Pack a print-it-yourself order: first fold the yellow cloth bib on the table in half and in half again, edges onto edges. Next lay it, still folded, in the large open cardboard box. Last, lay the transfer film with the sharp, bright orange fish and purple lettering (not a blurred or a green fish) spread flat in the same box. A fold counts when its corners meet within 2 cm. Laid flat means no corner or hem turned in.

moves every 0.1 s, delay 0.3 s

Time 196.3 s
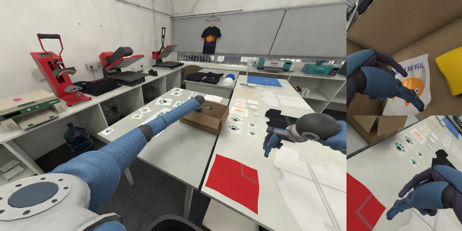C533 R611615343488599496540508591016t517518645i515567642m506533580r491531570e684566225 L555651472498600494478494403041t515497644i515417643m507466575r491468567e453616378

L496490501t500504499
Lt500504497
L499498500500500500500t500501499
Lt500498500
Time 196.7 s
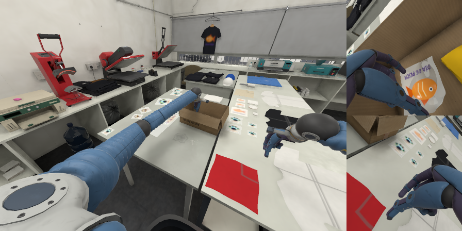C533 R611615343488599496540508591016t517518645i515567642m506533580r491531570e684567225 L552641474496600491461490408060t515510644i515405642m507466580r491468571e451611380

L499498499t500500501
L499500498500498500500t500499500i501503500
L500503499499496500500t500493499i501507500e506498500
L501505499499494500500t500489500i500510500
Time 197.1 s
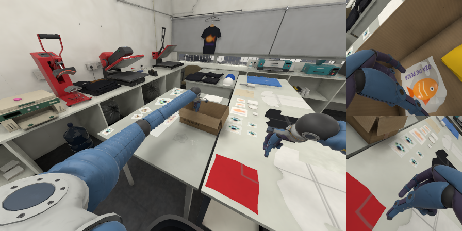C533 R611615343488599496540508591016t517518644i515567642m506533580r491531570e684566225 L552641474496599491461490408060t515510644i515404642m507466580r491468571e451611380

L501505499500494500500i500510500
L500506498500494500500i500510500
L500505499499493500500i500510500
L500505499499493500500t500495499i500511500
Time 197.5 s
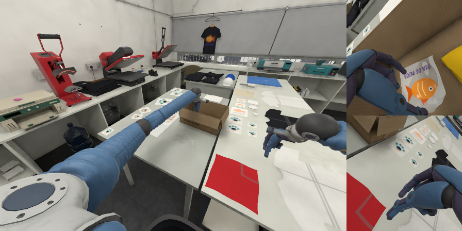C533 R611615343488599496540508591016t517518644i515567642m506533580r491531570e684567225 L552643474496599490467489406048t515502644i515413642m507466580r491468571e452612380

L501506499499494500500t500495500i500511500
L500506498499494501500t500493501i500511500
L500505498500494501500t500491501i500510500
L500505499500494500500t500489501i500510500
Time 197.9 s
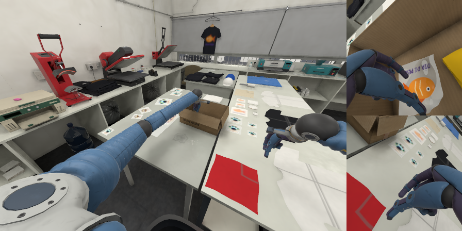C533 R611615343488599496540508591016t517518644i515567642m506533580r491531570e684567225 L553646474497599488476488404039t515500643i515427642m507465580r491468571e454613379

L500506499500494500500t500489501i500506500
L500505499499493500500t499489500i500506499
L501505499499493500500t499489500
L501503499t499489500i500503500
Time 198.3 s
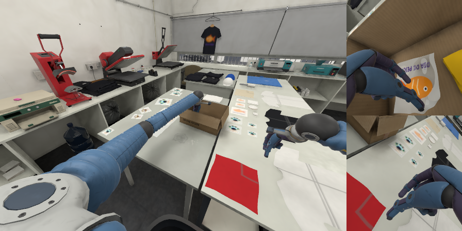C533 R611615343488599496540508591016t517518645i515567642m506533580r491531570e684567225 L553649473498599487485487402023t516490644i515440643m506465580r491468571e456614378

L500501499500498500500t499493500i499500500
Lt499493500i501508497m500502499r500500499
Lt498500500i500501500m500502501r500501500
Lt498497500r500501500
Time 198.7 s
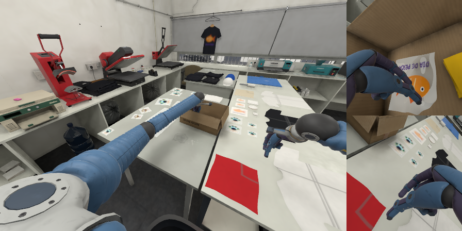C533 R611615343488599496540508591016t517518644i515567642m506533580r491531570e684567225 L554652473499599486493486401010t517479645i515444642m506464580r491468571e458614378

Lt498496500r500500501
Lt498496499r500499500
Lt499496499
L498500500t499499500i500502499
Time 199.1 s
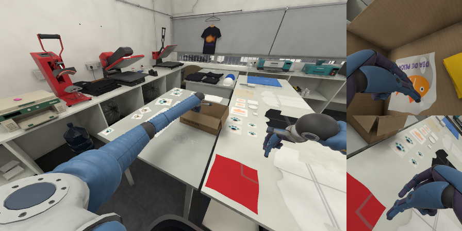C533 R611615343488599496540508591016t517518644i515567642m506533580r491531570e684567225 L554652473499599486493486401007t516477645i516445642m506465580r491469571e458614378

L496505502498496500500t499488500i501512495m500501498r500500498
L494511504496493500500t499498500i499500500m500501500r500501500
L496514503t499495500i500502500m500501499r500500499
L498514501t499502500i499493503m500501501r500500501
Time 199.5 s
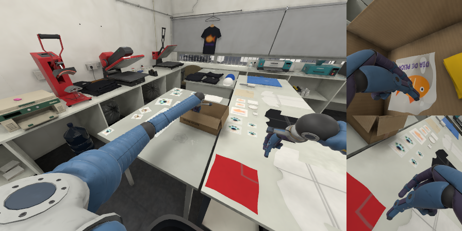C533 R611615343488599496540508591016t517518644i515567642m506533580r491531570e684567225 L553652473499599486494486401004t516474645i516447642m506465580r491468570e459615378

L499511499t499501499
L499506499
L499502499500499500500
Li500499500
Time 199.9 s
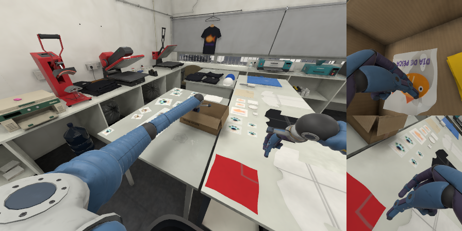C533 R611615343488599496540508591016t517518644i515567642m506533580r491531570e684567225 L552659474500598482500482402000t516471645i515448642m506465580r491468570e460616377

L499499499500500500500t499500500
hold
hold
hold
